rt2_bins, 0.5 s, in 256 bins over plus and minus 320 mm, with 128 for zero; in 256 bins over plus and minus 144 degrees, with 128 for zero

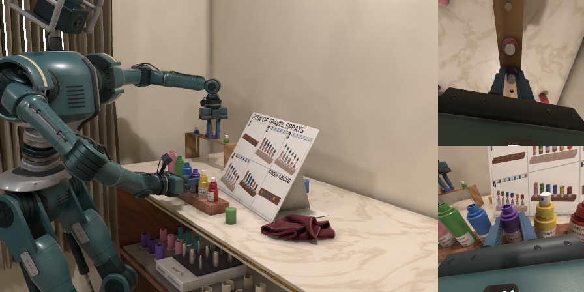R 435 133 73, 55 83 -8, 83 -55 0, 32. L 346 608 130, 2 0 -100, 84 55 1, 22. Base. Camera 956 -1338 497, -28 94 -20, 96 29 0

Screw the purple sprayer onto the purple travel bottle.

0 128 128 128 128 128 128 255 128 128 149 128 128 128 252 128 128 128
